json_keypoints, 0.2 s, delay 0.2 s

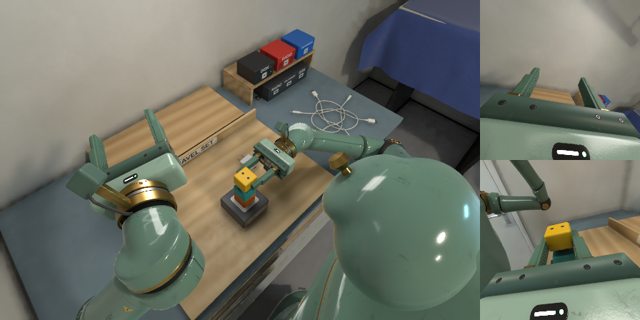R 424 -116 154, 15 99 0, 99 -15 0, 43. L 512 88 438, 90 -45 0, -43 -87 22, 77. Base. Camera 207 201 737, 37 -48 -80, -78 -62 1
{"right": {"points": [406.4, -235.0, 153.6, 392.8, -111.7, 154.1, 455.0, -120.9, 154.3]}, "left": {"points": [404.6, 141.0, 437.4, 491.0, 45.3, 448.5, 533.2, 129.9, 426.7]}, "base": [0.0, 0.0, 0.000]}

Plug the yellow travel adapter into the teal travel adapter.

{"right": {"points": [406.7, -235.0, 151.1, 398.3, -112.4, 151.4, 450.6, -120.2, 151.5]}, "left": {"points": [405.1, 141.0, 437.3, 491.4, 45.2, 448.4, 533.6, 129.8, 426.6]}}
